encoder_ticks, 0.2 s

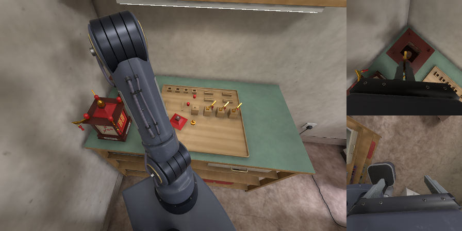R joints 28 1 1 83 -18 87 -28, 342 -464 347, 0 0 -100, 0 -100 0, 110. L joints 108 9 22 80 -8 46 9, 67 752 268, -1 43 -90, 100 3 1, 5. Torso joints 480. Base. Head 62 55. Camera 5 64 723, 27 51 -82, 88 -47 0
2364,2059,2056,2990,1846,3038,1734,110,3274,2146,2303,2962,1954,2576,2145,5,480,0,0,2048,2753,2673

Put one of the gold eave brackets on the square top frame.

2363,2059,2056,2991,1845,3038,1735,110,3216,2249,2273,2803,1878,2638,2236,0,480,0,0,2048,2753,2673
